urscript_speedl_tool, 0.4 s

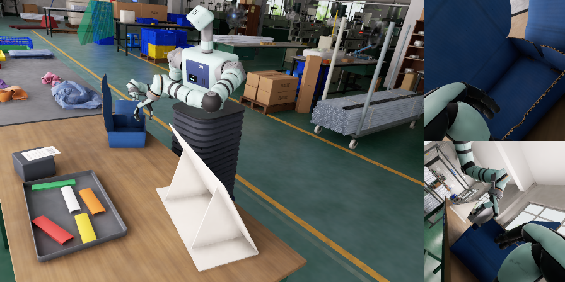R -386 587 1717, 13 76 -64, 16 -65 -74, 81, tips 12 -11 103, 18 89 104, 3 89 105. L -279 553 1451, 14 99 2, 97 -14 17, 40, tips 12 -13 104, 18 -65 105, 3 -66 105. Base. Camera 1462, 4 40 91, 100 -10 0

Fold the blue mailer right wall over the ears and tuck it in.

speedl(in_tool([0.000, -0.001, 0.000, 0.00, 0.00, 0.00]), a=5) # right
rq_move(0) # right
set_thumb([0.000, 0.000, 0.000]) # right
set_index([0.000, 0.000, 0.000]) # right
set_middle([0.000, 0.000, 0.000]) # right
speedl(in_tool([-0.012, -0.004, 0.018, -0.03, 0.00, 0.00]), a=5) # left
rq_move(154) # left
set_thumb([0.002, -0.013, 0.000]) # left
set_index([0.000, 0.008, 0.000]) # left
set_middle([0.000, 0.010, 0.000]) # left
set_base([0.000, 0.000, 0.000])
